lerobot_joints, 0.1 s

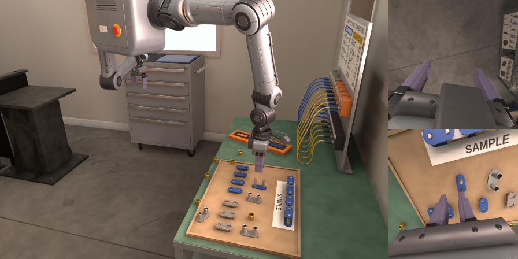R joints 49 98 -118 103 -21 -7 -25, 119 -582 928, 1 0 -100, -92 -39 0, 24. L joints -2 2 28 108 10 -108 -38, 360 450 1007, 0 0 -100, 0 -100 0, 94. Torso joints 634. Base. Camera -777 -1092 1539, 66 63 -41, 68 -73 -2
{"right_j1.pos": 49.0, "right_j2.pos": 98.4, "right_j3.pos": -118.0, "right_j4.pos": 102.7, "right_j5.pos": -21.0, "right_j6.pos": -6.5, "right_j7.pos": -24.6, "right_grip.pos": 26, "left_j1.pos": -2.2, "left_j2.pos": 2.4, "left_j3.pos": 28.3, "left_j4.pos": 108.2, "left_j5.pos": 10.5, "left_j6.pos": -107.7, "left_j7.pos": -38.2, "left_grip.pos": 100, "t1.pos": 634.1, "forward.pos": 0.0, "left.pos": 0.0, "turn_left.pos": 0.0}

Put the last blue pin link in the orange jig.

{"right_j1.pos": 47.2, "right_j2.pos": 98.0, "right_j3.pos": -119.8, "right_j4.pos": 100.5, "right_j5.pos": -17.4, "right_j6.pos": -4.7, "right_j7.pos": -27.1, "right_grip.pos": 26, "left_j1.pos": -2.2, "left_j2.pos": 2.4, "left_j3.pos": 28.3, "left_j4.pos": 108.2, "left_j5.pos": 10.5, "left_j6.pos": -107.6, "left_j7.pos": -38.2, "left_grip.pos": 100, "t1.pos": 634.1, "forward.pos": 0.0, "left.pos": 0.1, "turn_left.pos": 0.0}
